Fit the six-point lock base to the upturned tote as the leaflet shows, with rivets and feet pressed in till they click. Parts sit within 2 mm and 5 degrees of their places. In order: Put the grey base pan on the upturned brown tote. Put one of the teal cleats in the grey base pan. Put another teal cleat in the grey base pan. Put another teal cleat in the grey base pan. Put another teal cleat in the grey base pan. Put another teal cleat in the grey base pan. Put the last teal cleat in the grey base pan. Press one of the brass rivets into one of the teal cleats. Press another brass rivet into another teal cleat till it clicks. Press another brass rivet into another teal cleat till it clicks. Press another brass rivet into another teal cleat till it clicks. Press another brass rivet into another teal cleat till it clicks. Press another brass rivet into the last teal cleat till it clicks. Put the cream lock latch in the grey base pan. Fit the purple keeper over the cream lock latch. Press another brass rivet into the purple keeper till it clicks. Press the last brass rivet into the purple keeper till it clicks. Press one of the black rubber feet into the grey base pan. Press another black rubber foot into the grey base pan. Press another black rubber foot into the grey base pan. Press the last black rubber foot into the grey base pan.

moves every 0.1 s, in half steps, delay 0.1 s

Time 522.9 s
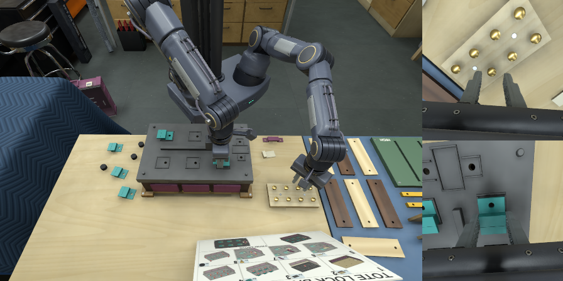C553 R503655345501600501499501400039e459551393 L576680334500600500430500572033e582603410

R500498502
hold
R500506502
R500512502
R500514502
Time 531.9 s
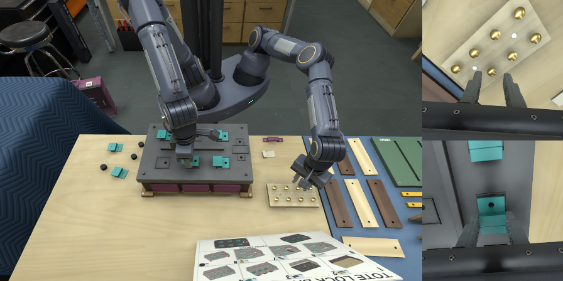C553 R477656346499600500499500400039e452549402 L576680334500600500430500572033e582603410

R500512504
R500508504
hold
hold
R500498502500500500515
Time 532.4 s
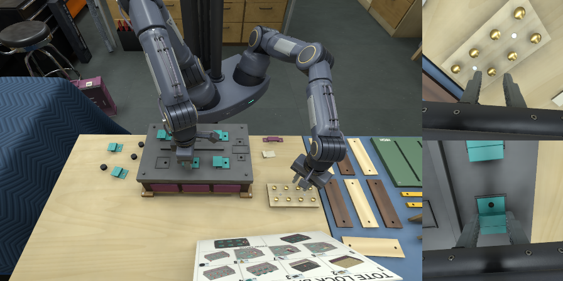C553 R477658346499600500499500400039e453550401 L576680334500600500430500572033e582603410

R500498502500500500511
hold
hold
hold
R500494504
R500480504
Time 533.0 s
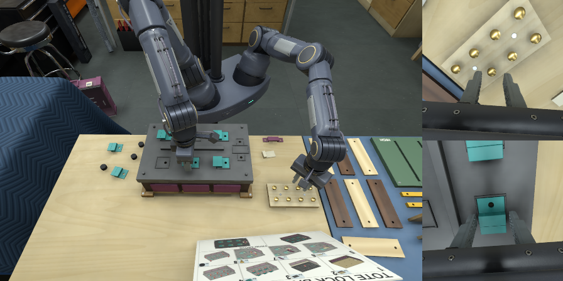C553 R477658346499600500499500400050e452550401 L576680334500600500430500572033e582603410

R496466502
R476458505500502500500
R450460508500506500508
R420474512500508500500
R403490514500508500500
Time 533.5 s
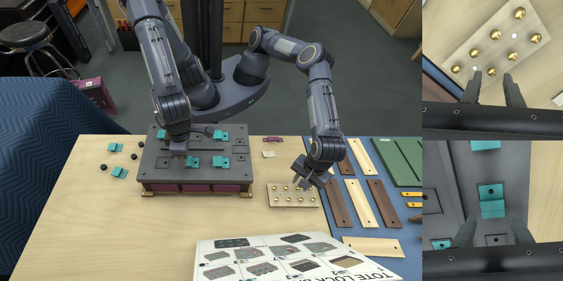C553 R470650346500600500496500400050e450548410 L576680334500600500430500572033e582603410

R391500515500510500500
R391502515500510500500
R389502515500510502500
R391504515500508502500
R391512515498510500500
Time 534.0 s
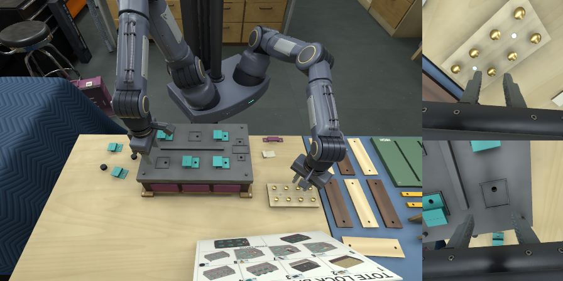C553 R441650349500600501488501401058e450547413 L576680334500600500430500572033e582603410

R395522515498510500500
R409546514500508502500
R424570511500506502500
R432584509500506500500
R432588511500506500500
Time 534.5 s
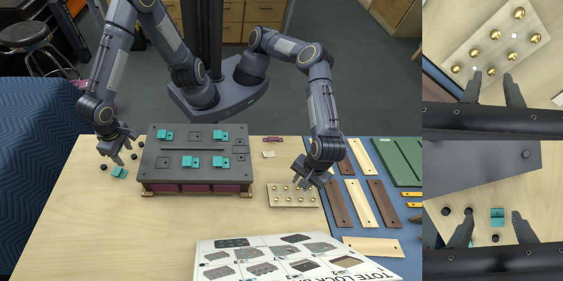C553 R417662351500600500481500402058e447552398 L576680334500600500430500572033e582603410

R436584511498506502500
R442576511498506502500
R458560508
R478540505
R492520502
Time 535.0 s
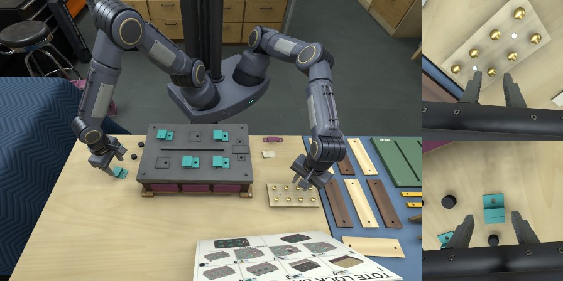C553 R403681353500600500476500403058e441562386 L576680333500600500430500572033e582603410

R498506502
hold
hold
R500512502
R500526502
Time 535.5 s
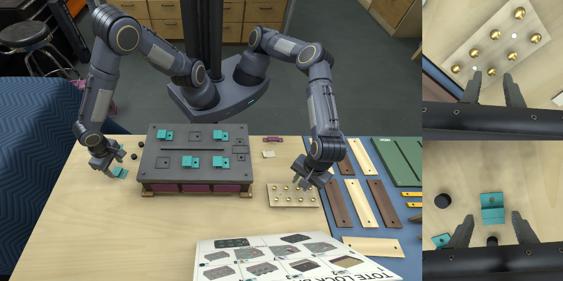C553 R402685353500600500476500403058e439564384 L576680334500600500430500572033e582603410

R500530502
R500522502
R500512504
R500506504500500500460
R500502502500500500460
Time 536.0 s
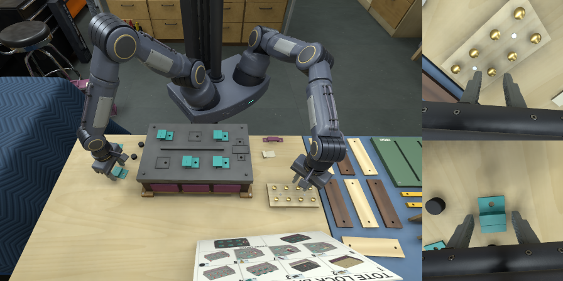C553 R402690353500600500476500403058e437567381 L576680334500600500430500572033e582603410

R500502502500500500460
R500500502
R500498502498500500460
R500498502498500500490
R500498502500500500490
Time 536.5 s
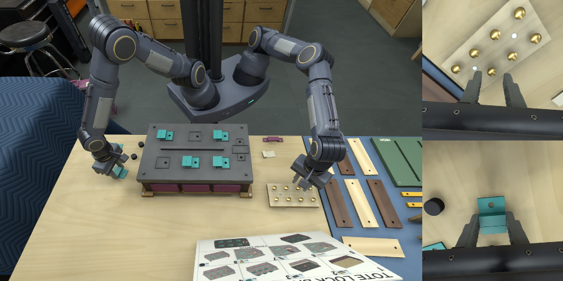C553 R402691353500600500476500403039e437567381 L576680334500600500430500572033e582603410

R502498502500500500490
hold
hold
hold
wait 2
R506470502
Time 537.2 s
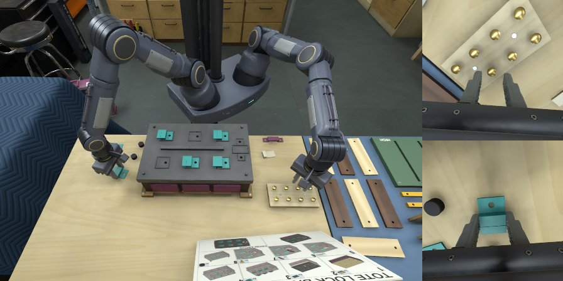C553 R402691353500600500476500403039e437567381 L576680334500600500430500572033e582603410

R516438499500498500500
R530416499500496500500
R542408496500494500500
R548406496500494500500
R548406496500494500500
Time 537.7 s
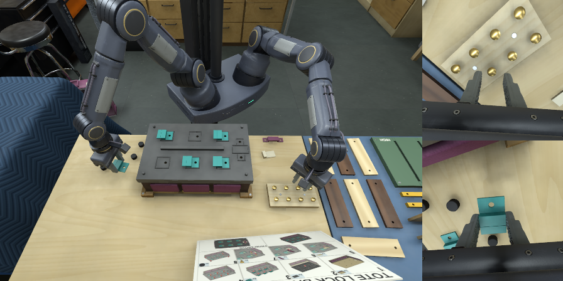C553 R409673352499600499479499402039e443558390 L576680334500600500430500572033e582603410

R548404496500494498500
R552410494502492498500
R566432491502490500500
R584460488500490500500
R598480488500488500500
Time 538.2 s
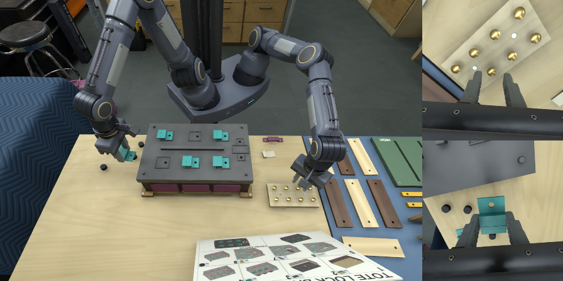C553 R426652349499600500487500401039e449548410 L576680334500600500430500572033e582603410

R600492488500486500500
R598502488500486498500
R590510488500488498500
R560518493
R534522498500496500500
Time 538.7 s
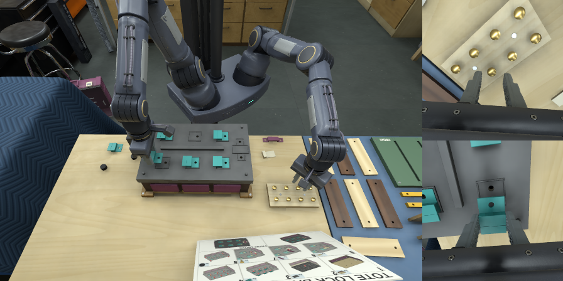C553 R449653346500600500498500400039e450548410 L576680334500600500430500572033e582603410

R514514501
hold
hold
hold
R498506502
R498512502
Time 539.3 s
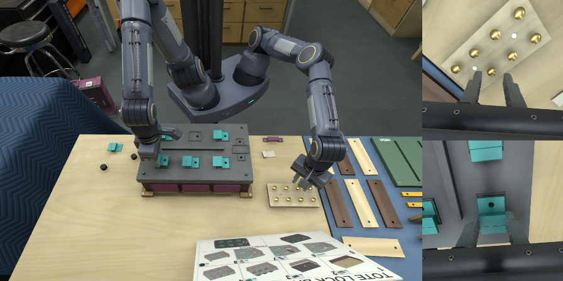C553 R450656346500600500498500400039e450548408 L576680334500600500430500572033e582603410

R498514504
R500512504
hold
hold
hold
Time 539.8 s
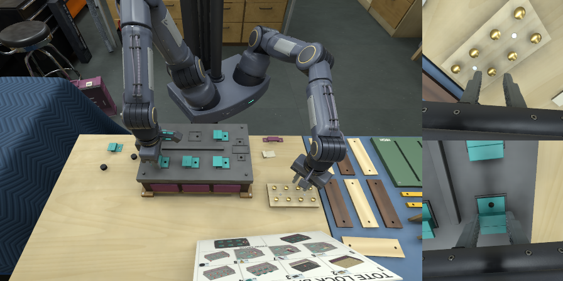C553 R450658346500600500498500400039e450549406 L576680334500600500430500572033e582603410

R500498502500498500514 L502514504
R500496502500498500511 L504528504
L502526504
L502512504500500500477
L500502502
R500496504 L500502502
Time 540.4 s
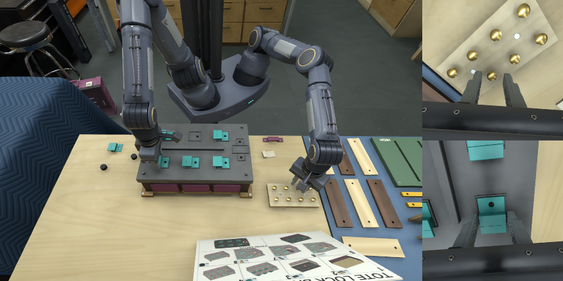C553 R450658346500600500499500400050e450549406 L577684334500600500430500572033e582605409

R500482502 L500500502
R496466504
R479458517
R455460532500500500508 L500500504498500500494
R430476549 L500500504498500500504
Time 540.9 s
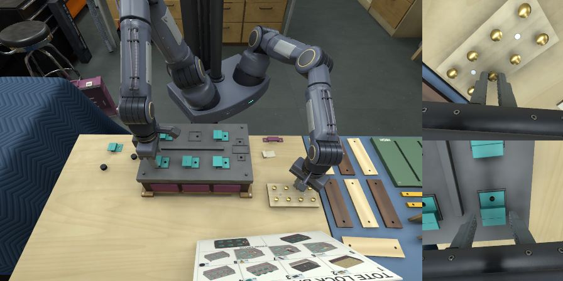C553 R447652348500600500499500400050e449547413 L577685334500600500430500572014e582605409

R412496558 L500500504500500500500
R407518562500498500500
R409530560
R412544558
R418554556
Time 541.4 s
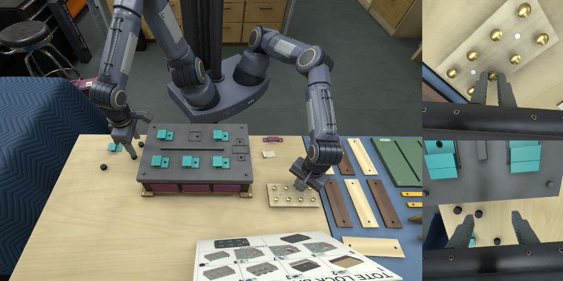C553 R427654360500600500500500400058e450546418 L577685334500600500430500572014e582605409

R420560554
R420562554498498500500
R418564554
R420562554
R424560551
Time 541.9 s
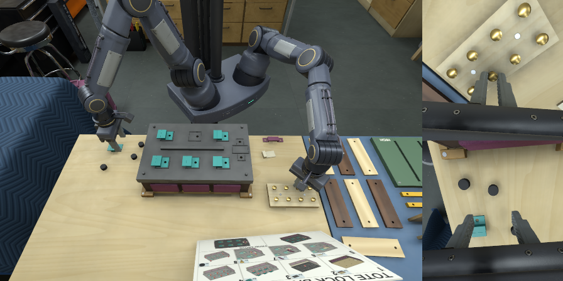C553 R403671375501600500501500400058e445553398 L577685334500600500430500572014e582605409

R430556547500498502500e442544461
R448546536e445536482
R469532523e460524496
R488516511e480512499
hold
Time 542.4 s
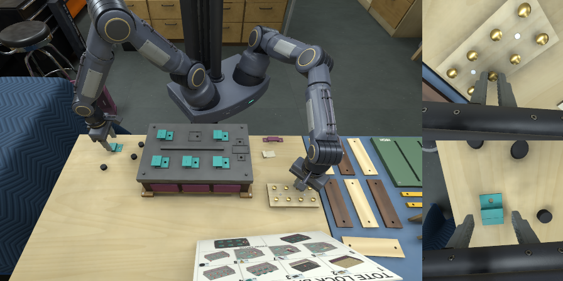C553 R389683383500600500501500400058e434561393 L577685334500600500430500572014e582605409

hold
R500498502
R500500502
R500514502
R500526502e478516499
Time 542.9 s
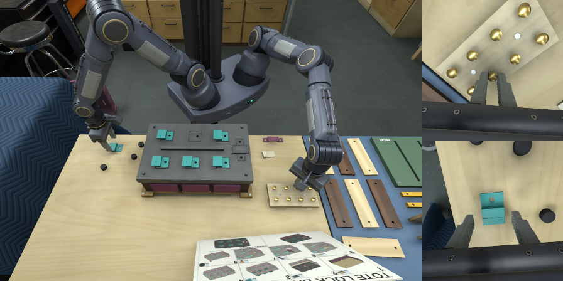C553 R389685384500600500501500400058e433562392 L577685334500600500430500572014e582605409

R500528502e476516501
R500522502e480514501
R502514500e488510501
R500508502500500500460e490506502
R500502502500500500460e492502504
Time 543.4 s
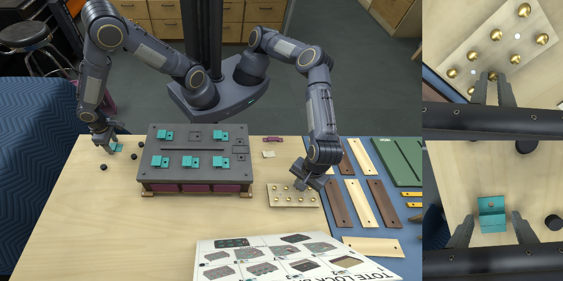C553 R389690383500600500502500400058e429565393 L577685334500600500430500572014e582605409

R500500502500500500460e494502504
R502500502500500500460
R500500502500500500490
R500500504500500500490
R500500504500500500490
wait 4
R514468501e517478519
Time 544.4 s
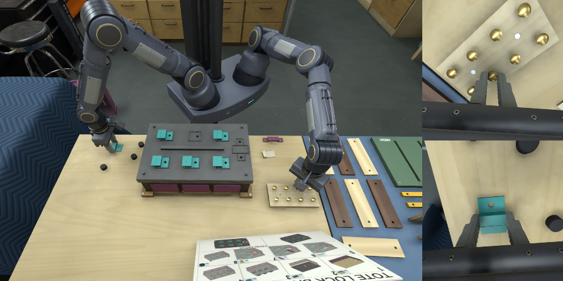C553 R389691383500600500501500400039e428565394 L577685334500600500430500572014e582605409

R528436499
R550414496
R568412493
R576412495
R578410495
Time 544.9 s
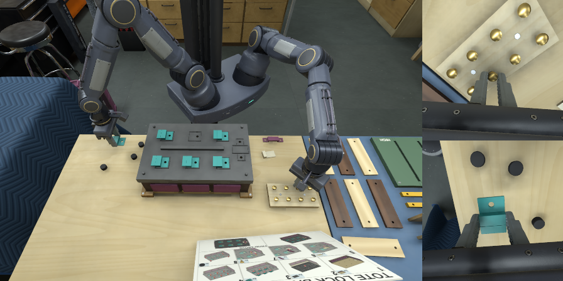C553 R400673382500600500501500400039e444550406 L577685334500600500430500572014e582605409

R578408495500502498500
R578412493
R588422492
R598438492
R608462489
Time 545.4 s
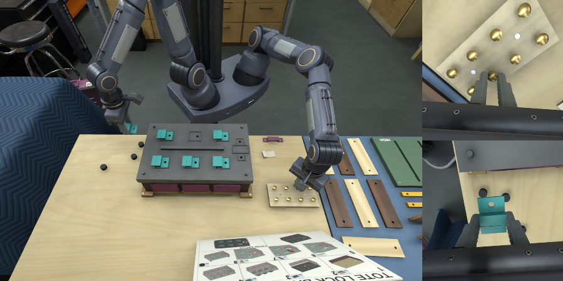C553 R422652380500600500501500400039e462543429 L577685334500600500430500572014e582605409

R614482487
R616494487500502498500
R620498489e513502527
R620500489e507502516
R618504489e496500502
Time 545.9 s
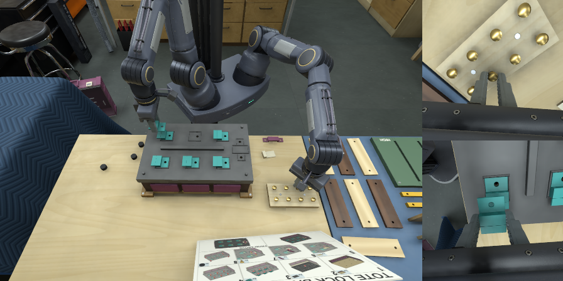C553 R451648377499600500500500400039e466543439 L577685334500600500430500572014e582605409

R614514489
R604522489500502498500
R578528493
R544528496
R520518499
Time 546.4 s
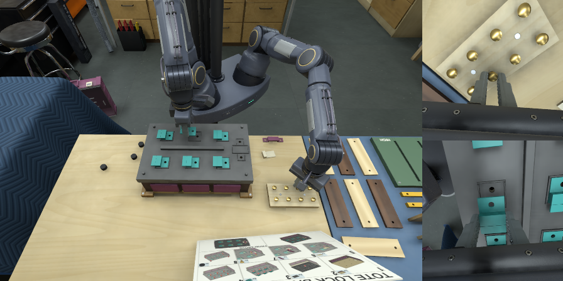C553 R475653375499600500499500400039e461543431 L577685334500600500430500572014e582605409

hold
hold
hold
R500506502
R500514502
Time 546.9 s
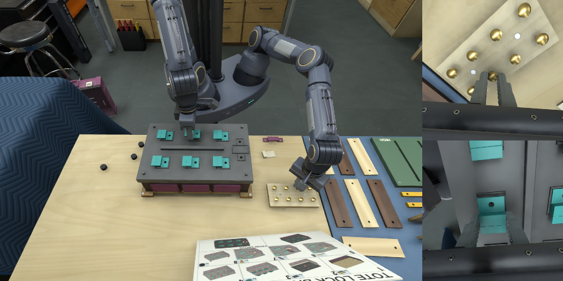C553 R477655375500600500499500400039e460543430 L577685334500600500430500572014e582605409

R500516504
R500514504
hold
hold
hold
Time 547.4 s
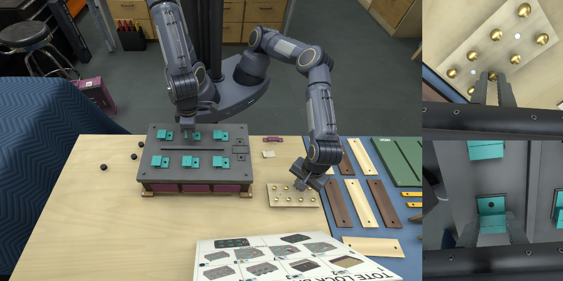C553 R477658375500600500499500400039e458544427 L577685334500600500430500572014e582605409

R500498502500500500515 L500484502
R500498502500500500511 L500466502
L500444502
L496436506
L475436515500506500500
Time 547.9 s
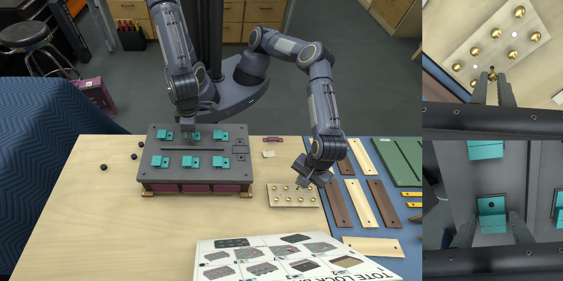C553 R477658375500600500499500400054e458544427 L577677334500600500430500572014e582602410

R500496504 L447440526500514500500e497454516
R500482504 L429442533500518500500
R496466504 L422442538500518500500
R466456506 L418440542500520500500
R434458511 L418442542500520500500
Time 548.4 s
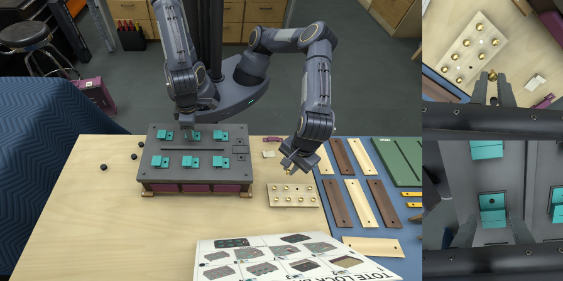C553 R474653375500600500499500400050e462543434 L559660342500600500442501581014e579586416

R409466514e534500545 L418442540500520500500
R393474515e527500525 L414444542500520500500
R387480517e516500507 L412452542502522502500
R389482517e508498496 L410462544502522502500
R391482517 L406472546500522500500
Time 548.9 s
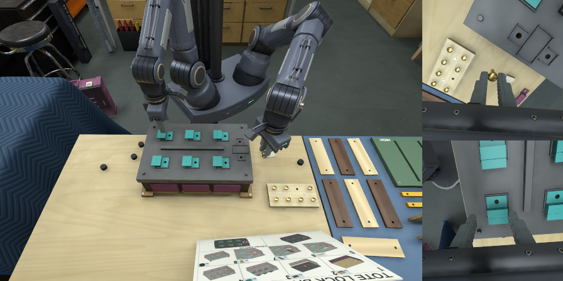C553 R448646378501600500499500400050e467543440 L536647351500600500459500591014e571576420

R399484517 L406482546500522500500
R425494513500500502500 L404488546500524500500
R452502510 L404490546500524500500
R478504505 L406490546500524502500
L404494548500524502500
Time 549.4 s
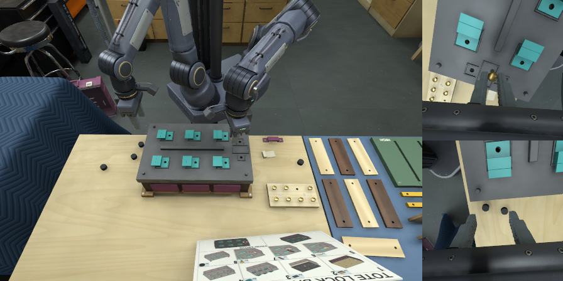C553 R431645380501600500499500400050e465543436 L510644363500600500479500598014e560572422

L404498548500524500500
L402504548500522500500
L412516542500520502500
L422528538500520502500
L447532528500514500500
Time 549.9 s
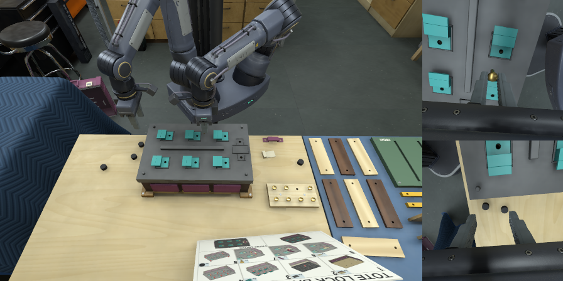C553 R431645380500600500499500400050e465543436 L486647373500600500498500600014e547574421

L473528515500506500500
L492518506
Le504508494
hold
hold
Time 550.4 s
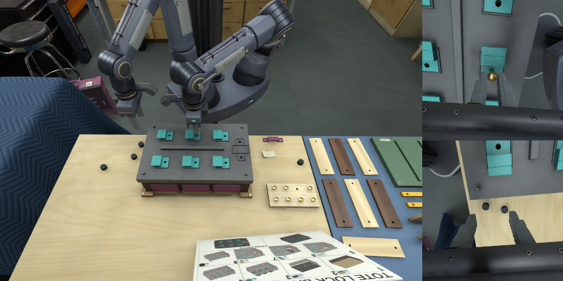C553 R431645380500600500499500400050e465543436 L483651375500600500501500600014e545576420

L502500502
L504504500
L504508500
L502510502
L502514504
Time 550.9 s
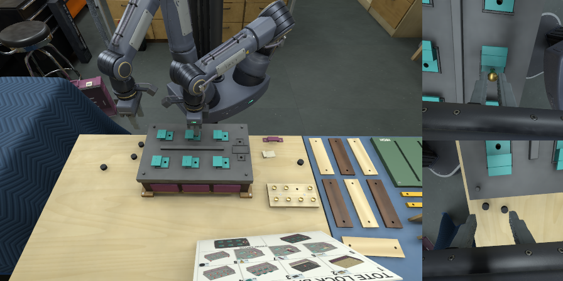C553 R431645380500600500499500400050e465543436 L483653375500600500501500600014e545576420

L502518504
L500520502
L500518502
L500516502
L500512502
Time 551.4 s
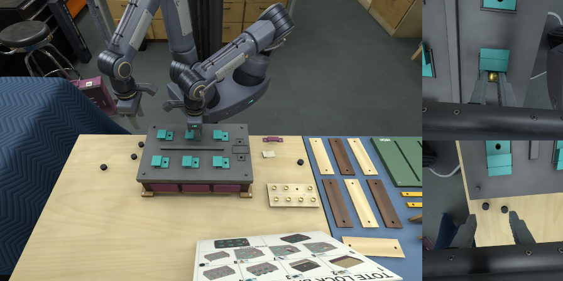C553 R431645380500600500499500400050e465543436 L483658375500600500501500600014e545578419

hold
hold
L500500502
L500496502
L500494502
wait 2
L500496502498500500514
L500498502498500500510
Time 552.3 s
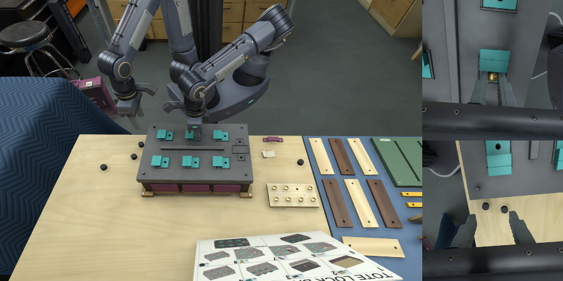C553 R431645380500600500499500400050e465543436 L483658375500600500501500600014e544578419

hold
hold
hold
R504496502 L502496504
R522486493500502500500 L502482504
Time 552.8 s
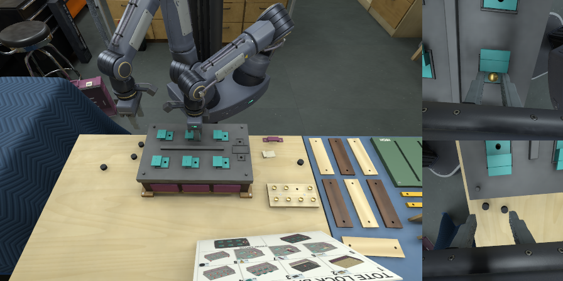C553 R431645380500600500499500400050e465543436 L483658374500600500501500600024e544578419

R545478482500506500482 L506468506
R573486467498508500500 L531460515500498500500
R592500458498512500500 L561460527500496500506
R604508453500512500500e487498479 L588470538500494500500
R604510453500512498500 L596480544500494500500
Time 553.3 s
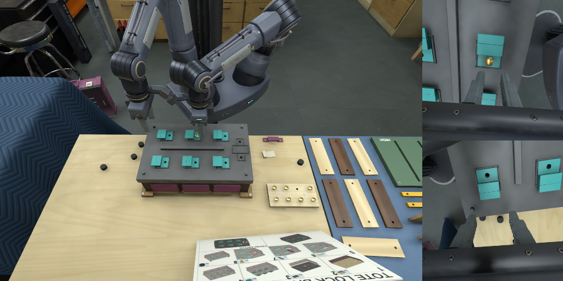C553 R447643372499600500492500400040e465543437 L491650378500600499499501600024e555569425

R602510451500512498500 L602486548502494500500
R604508451498512498500 L602488548502494500500
R604508451498512498500 L602490548500494500500
R604508451500514498500 L602488548500494498500e577472563
R602510453500514498500 L600488546500492498500
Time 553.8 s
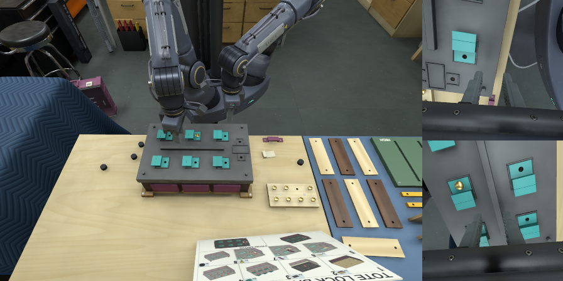C553 R474645360500600500481500402032e454545421 L518647390499600499494501600030e576559440

R604510453498514498500 L602488546502492500500
R606508451498512498500 L604488549502494500500
R602508453500512500500 L600490548500494500500
R602510453500514500500 L598490546500494498500
R604510453498514500500e525560383 L590490540500494498500
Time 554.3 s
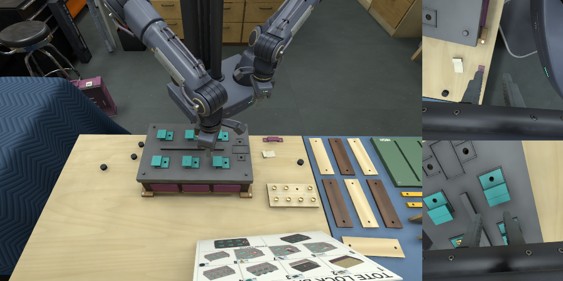C553 R501648347500600500470500405032e446558388 L544644403500600499487501599030e589554462

R600508454498514500500 L563498531
R602508451500512498500 L541506520502498500500
R600510452500512498500 L518506509502498500500
R598514454498512500500 L506500504
R598526456498512500500 L500498504
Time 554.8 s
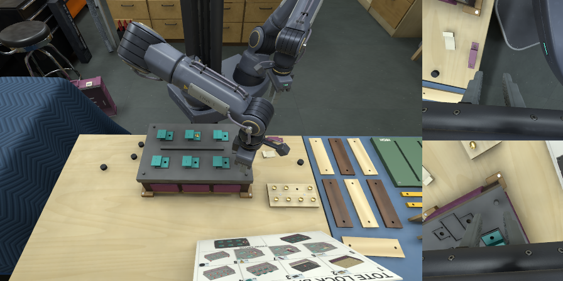C553 R528651334500600500459500409032e463571366 L556644408500600500484500599030e592552470

R590540458498512500500e580560444
R575564465500510498500
R561584471500508498500
R549590476498506498500
R545588478498506500500
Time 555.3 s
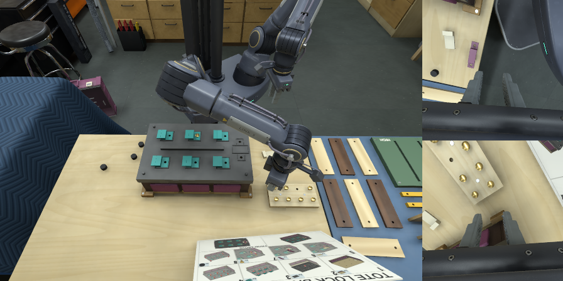C553 R547664326500600501451500413032e478584356 L556644408500600500484500599030e592552470

R531570485
R516548493
R504522498
hold
hold
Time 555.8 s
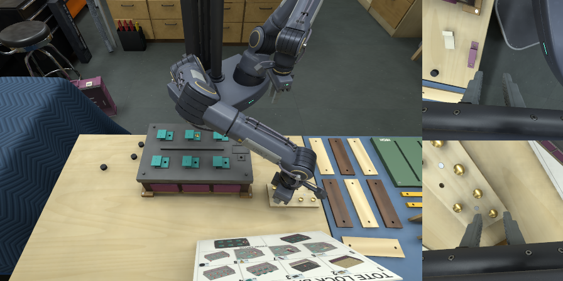C553 R555680322500600500449500414032e488594352 L556644408500600500484500599030e592552470

hold
hold
hold
L498500500
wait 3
R498514502
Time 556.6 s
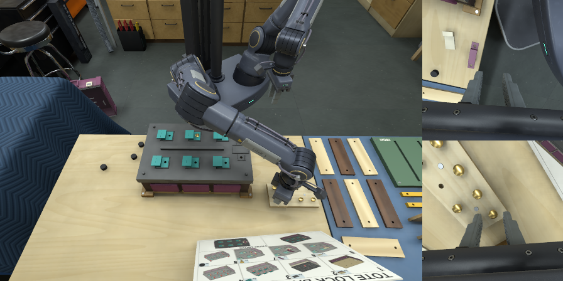C553 R555680322500600500449500414032e487594352 L556644408500600500484500599030e592552469

R496528502
R496524502
R500510502500500498478e498512494
R500502502e498508496
R498502502e500506498
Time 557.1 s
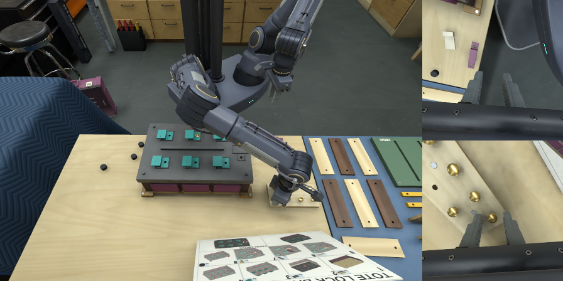C553 R554684322500600500449500414032e487597351 L556644408500600500484500599030e592552469

Re502502500
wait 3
R500500502500500500494
hold
R500498502500500500504
hold
hold
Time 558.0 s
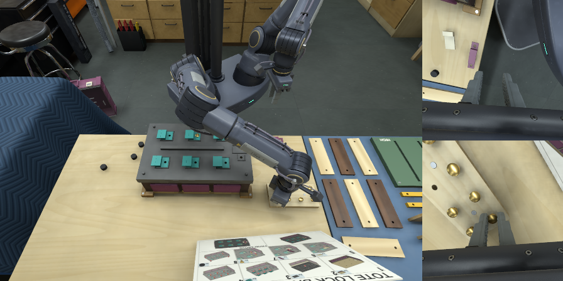C553 R554685322500600500449500414014e487597351 L556644408500600500484500599030e592552469

R500484502
R500466502
R500446502
R496436502
R480424507500498500500e475464513
R460418512500494500500e457456518
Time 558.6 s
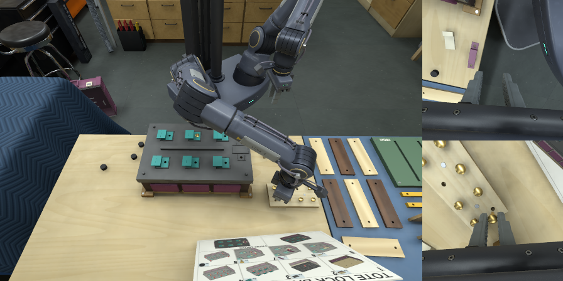C553 R554674322500600500449500414014e484590353 L556644408500600500484500599030e592552469

R445414514500492500500e445450522
R441410517500492502500e443448529
R437410519500490502500
R429414521500490500500
R413440526500488500500
